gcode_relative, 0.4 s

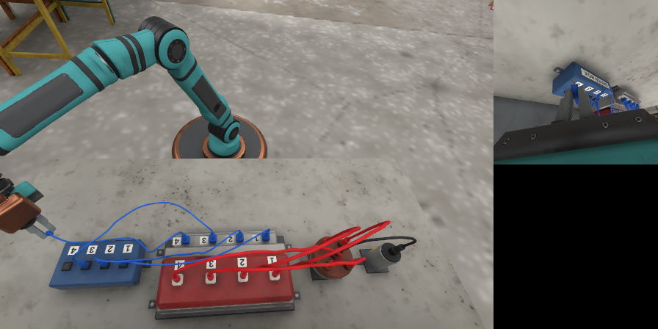R 500 -676 112, 49 29 -82, -51 86 0, 11. Base. Camera 892 -355 720, -50 32 -81, 44 89 8

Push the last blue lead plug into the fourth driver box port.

G91 G1 X43.7 Y6.2 Z-3.2 A10.0 B-18.4 C-9.2 S0.0
